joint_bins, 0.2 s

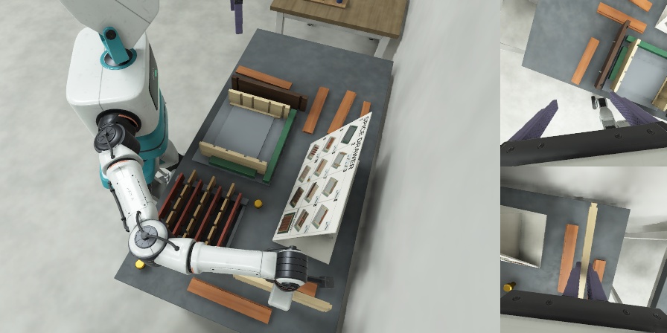R joints 104 74 -99 58 -89 96 12, 432 -639 119, 0 0 -100, -48 -88 0, 14. L joints -33 136 51 91 127 -96 35, 441 289 293, 0 0 -100, 0 -100 0, 128. Torso joints 357. Base. Camera 326 -767 1021, 8 50 -86, 99 -15 0

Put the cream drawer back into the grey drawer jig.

140 142 135 160 123 146 136 1 128 128 128 128 128 128 128 255 128 128 128 128
